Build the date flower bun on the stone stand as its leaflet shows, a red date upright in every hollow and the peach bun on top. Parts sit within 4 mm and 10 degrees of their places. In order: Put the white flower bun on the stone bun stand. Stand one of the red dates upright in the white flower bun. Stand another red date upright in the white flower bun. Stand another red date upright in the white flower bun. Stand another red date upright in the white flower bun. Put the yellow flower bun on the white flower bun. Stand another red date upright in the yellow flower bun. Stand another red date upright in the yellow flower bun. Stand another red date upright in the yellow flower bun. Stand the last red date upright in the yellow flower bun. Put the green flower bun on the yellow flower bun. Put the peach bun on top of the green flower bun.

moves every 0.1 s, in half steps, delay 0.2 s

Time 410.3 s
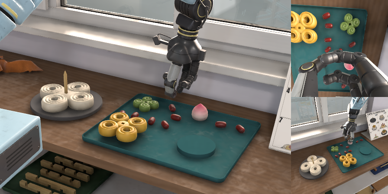C526 R528654587488599507548500588032t500474670i530475620m500529678r470474626e479509516

Rt500499499i500502505r500500498
Rt500503499i500502505r500500498
Rt500505499i500503505r500500498
Rt500504499i500503505r500500498
Rt500503499i500503505r500500498
Rt500502499i500503505r500501498
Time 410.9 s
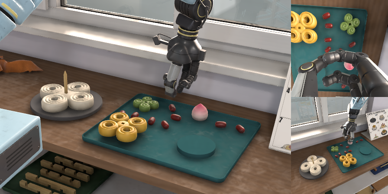C526 R528654587488599507548500588030t500475669i530478627m500529678r470474623e479509516

Ri500503505r500501498
Rt500501499i500503505r500501498
Rt500501499i500503505r500500498
Rt500501499i500504505
Rt500501499i500504505r500500499
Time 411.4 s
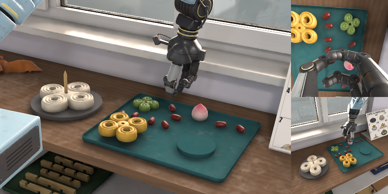C526 R528654587488599507548500588028t500478668i530482634m500529678r470475620e479509516

Rt500501499i500504505
R500498500500502500500t500501499i500504505
Rt500501499i500504505
R499500502502502501500t500501499i500504505
R501502503501506503500t500501499i500504505
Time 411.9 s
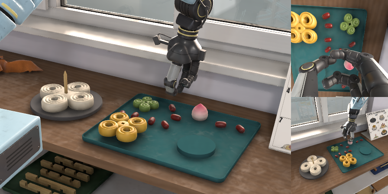C526 R528654587488599507548500588026t500479666i530488642m500529678r470475619e479509516

R502500505501508504500t500501499i500505504
R502500507502510505500i500505504
R500500506504510506500i500505504
R501500504504512506500i500505504
R502500505504512506500i500505504
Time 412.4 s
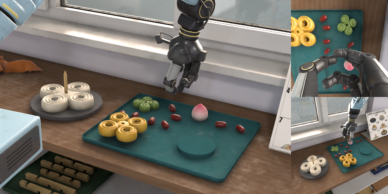C526 R528654588485599509554500584025t500481665i530495649m500529678r470475619e480510516

R502502507504512506500i500505504
R500502506504512506500i500505504
R500502506503510503500i500505504
R500500506503510503500i500506504
R500502506504512506500i500506504
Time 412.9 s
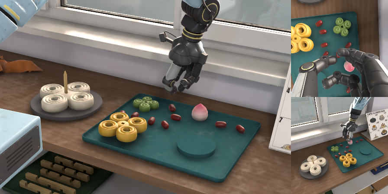C526 R528654590482597515563500578025t500481665i530502655m500529678r470475619e483511515

R502502507504512506500i500506503
R502502507505512504500i500506503
R500502506505512504500i500506503
R500502506505512504500i500506503
R502502507505512504500i500506503
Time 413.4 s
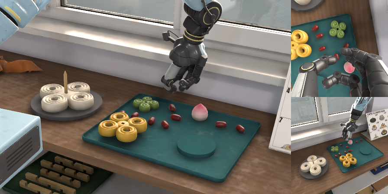C526 R528655592480596520571500571025t500481665i530511660m500529678r470475619e485511513

R499502508505512504500i500506503
R500502506505512504500i500506503
R500504506505512504500i500506503
R500506506505512504500t500499501i500507502
R500504506505510504500t500497503i500507502
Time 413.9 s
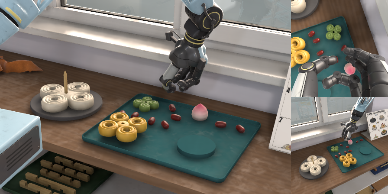C526 R529655594479594527579500562025t500481665i530520665m500529678r470475619e486512512

R500502506505510504500t500497504i500507502
R501502504506512502500t500497504i500507502
R500504506506512502500t500497503i500507502
R497504508503512503500t500496503i500507502
R497506508503512503500t500495503i500507502
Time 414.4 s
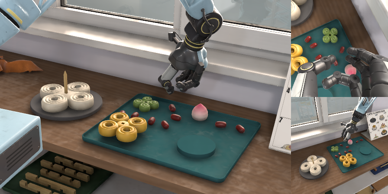C526 R529656596480592533585500553029t500477671i530530668m500529678r470475619e488512510

R498506506506512502500t500495503i500507501
R500506506506512502500t500495503i500507501
R500508506506512502500t500497502i500507501
R499512508506512502500i500507501
R498516506506512502500i500507501
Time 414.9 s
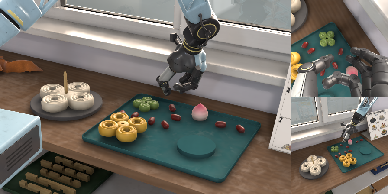C526 R528658598481590539590500543036t500470675i530541671m500529678r470475619e490513509

R497520508506512502500i500507501
R496524507506512502500i500507501
R498524506504512501500i500507500
R498520506504510501500i500507500
R496516507504510501500i500507500
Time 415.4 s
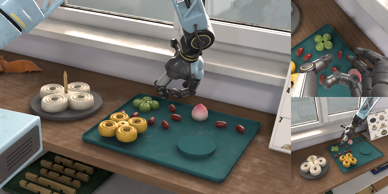C526 R528663600485588545595500533036t500469676i530551672m500529678r470475619e494515507

R498512506504508501500i500507500
R501506504i500508500
R499502502i500508500
Ri500508499
Ri500508499
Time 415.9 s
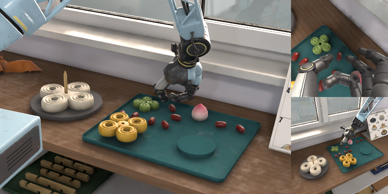C526 R528667602487587548596500527036t500469676i530562672m500529678r470475619e496518506

Ri500508499
R500500500i500508499
R500502500i500507499
R502502501500502500500i500505499
R502504501i500504500
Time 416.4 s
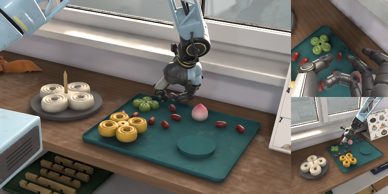C526 R528667602487587548596500527037t500469676i530574671m500529678r470475619e496518506

R499506502500502500500i500503500
R499510502i500503500
R500512500500502500500i500503500
R501512498
R501510498500502500500i500502500
